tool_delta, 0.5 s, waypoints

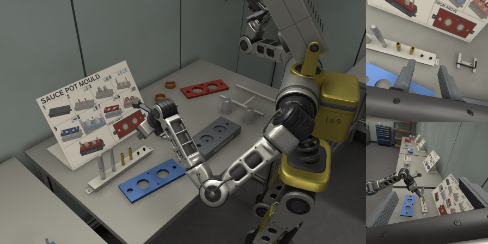R 196 403 1211, -80 16 -57, -58 -40 71, 110. L -133 772 973, -39 79 47, 63 -14 76, 42. Base. Camera 944, 0 60 80, 100 -1 0

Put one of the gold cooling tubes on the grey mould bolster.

R500500500 L492468581526488489484 B500500500
